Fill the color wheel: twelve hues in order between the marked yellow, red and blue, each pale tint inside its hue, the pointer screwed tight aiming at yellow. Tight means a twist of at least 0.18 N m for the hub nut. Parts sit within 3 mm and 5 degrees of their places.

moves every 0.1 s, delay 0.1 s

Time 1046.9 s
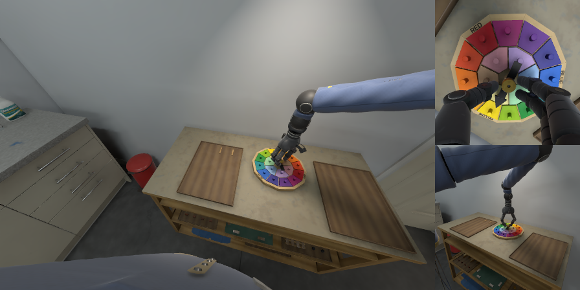C545 R589658379500600499413499451035t500471677i515528677m485528678e651518307

R498498500500452500500e491487504
R498499499500452500500e491488503
R497498499500451500500e491487503
R497498499501451500500e490486504
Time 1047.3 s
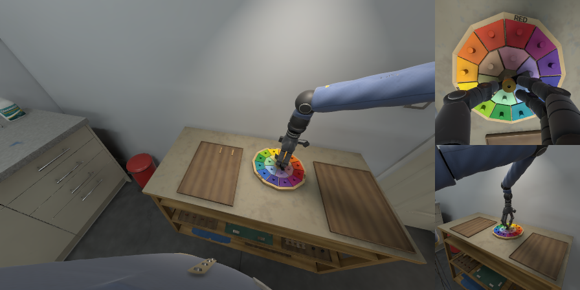C545 R589658379500600499477499403035t500471677i515528677m485528678e645510309

R498499499501452501500e490487504
R499499499500452500500e489487503
R499498498500451500500e488487504
R498498498500450500500e487486504
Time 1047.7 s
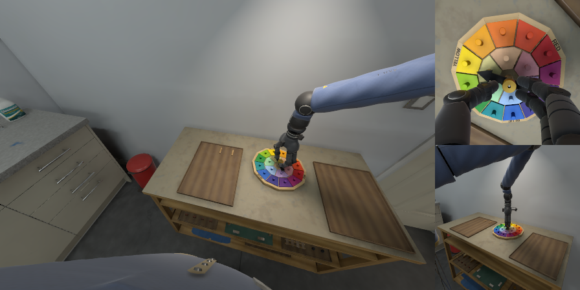C545 R588658379500600499541499409035t500471677i515528677m485528678e642505310

R498497499500449500500e486485504
R498499498500449500500e486487504
R498498498500449501500e485486504
R499499498500454501500e488490504
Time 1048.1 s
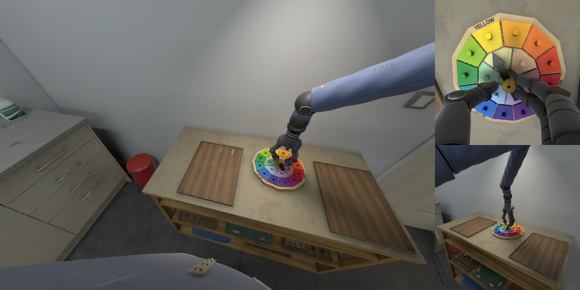C545 R588658378500600499596500472035t500471677i515528677m485528678e633496312

R499500499501467500500e500502502
R499502499501481500500e509512500
R500502499500492500500e507512500
hold
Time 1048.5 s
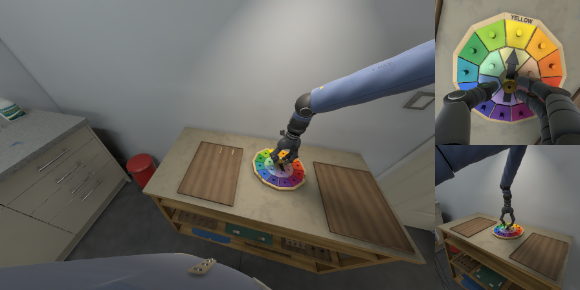C545 R589659378500600500599500515035t500471677i515528677m485528678e634497312

R498498500500500500500
hold
Rt500494499i500506500m500506500
R498500499500503500500t500492499i500507500m500508500e506509501
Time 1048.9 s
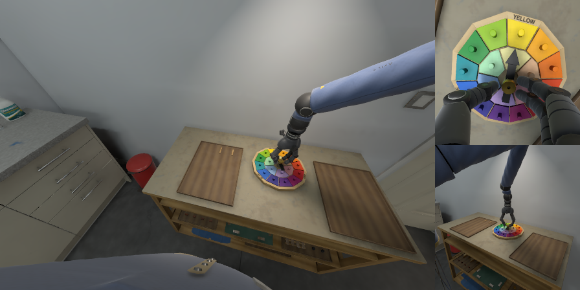C545 R588659378500600500599500516035t500470677i515528677m485528678e634497312

R498501500500507500500i500506501e512516500
R499502500500512500500t500497500e517524498
R499504499500515500500e520529497
R499503500500517500500e520531497
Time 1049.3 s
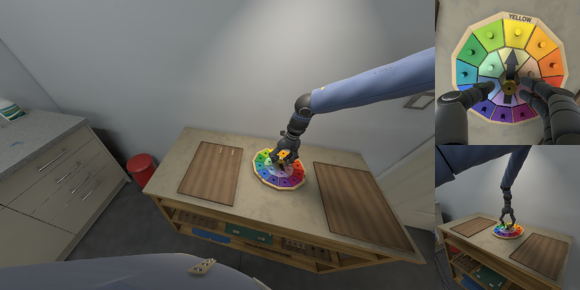C545 R588660378500600500600500506049t500463676i515535678m485535678e639502311

R498503500500518499500e519531498
R498502500500518499500e516529498
R498501500500517500500
R498500500500514500500
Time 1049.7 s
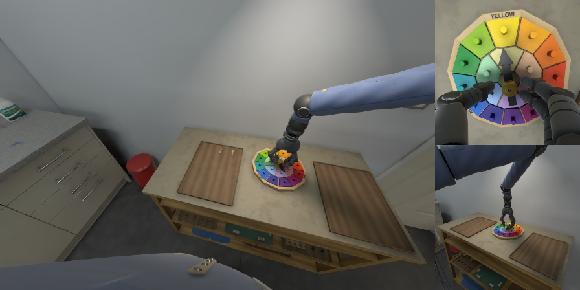C545 R588662378500600500598500479050t500463676i515535678m485535678e647515310

R498499499500509499500
R499498499500504499500
hold
hold
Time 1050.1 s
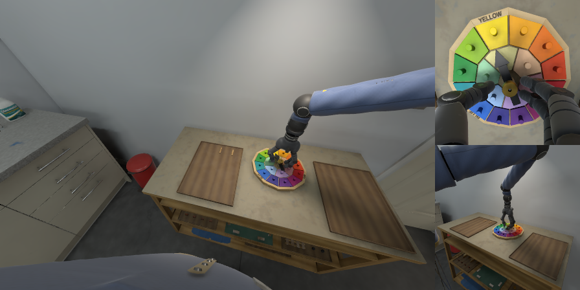C545 R588662378500600499594500465050t500463676i515535678m485535678e648517310

hold
hold
R498499499
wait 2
R499499499500503500500
R499499499500505500500
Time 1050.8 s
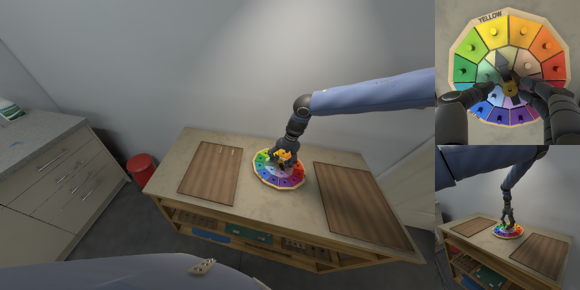C545 R588662378500600500594500465050t500463676i515535678m485535678e648517310

R499499500500506500500
R499499500500505500500
R499499500500504500500
R498498500500504500500
